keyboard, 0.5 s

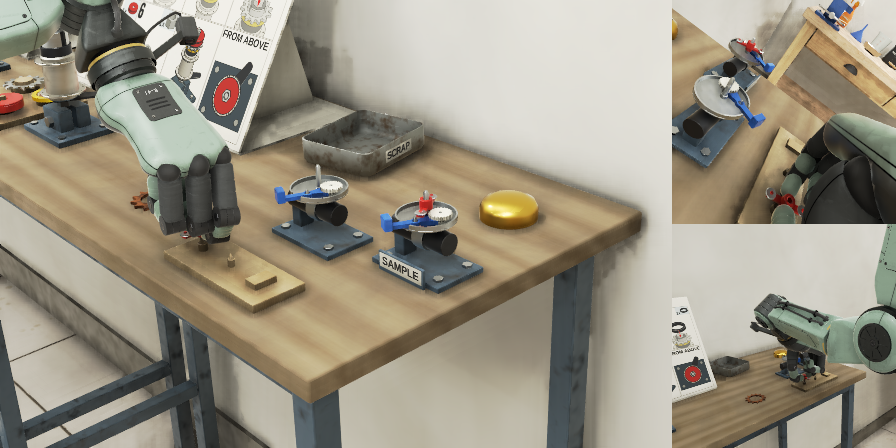R -155 463 937, 2 100 -2, 61 -3 -79, 1, tips 22 41 128, 24 70 130, 8 53 83, -13 49 74. Camera 484, -2 43 90, 100 5 0

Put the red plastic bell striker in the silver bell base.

> r8 x1 index 0 0 1 middle 0 0 3 ring 0 0 2
